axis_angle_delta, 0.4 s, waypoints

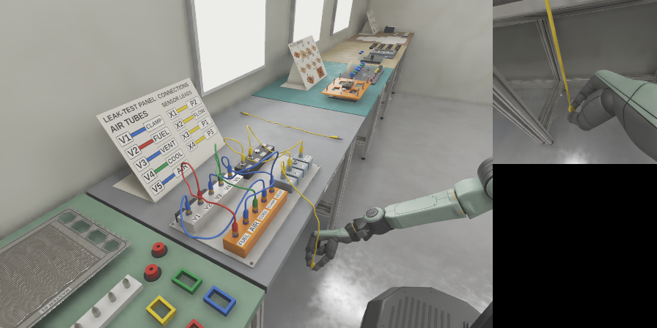R 509 181 598, 10 66 -75, 99 -17 -1, 0, tips 18 43 148, 22 68 150, 8 53 77, -13 50 69. Base. Camera 373 808 1410, 45 -70 -55, -85 -53 -2

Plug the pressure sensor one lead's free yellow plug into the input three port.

position: -0.9 0.1 2.1; rotation: 0.40 -0.09 0.91 4.4; gripper: 0.1; thumb: 0.5 2.6 -1.0; index: 0.5 -2.5 -1.1; middle: 0.0 0.1 -0.1; ring: -0.1 0.2 -0.1
base: 0.0 0.0 0.0
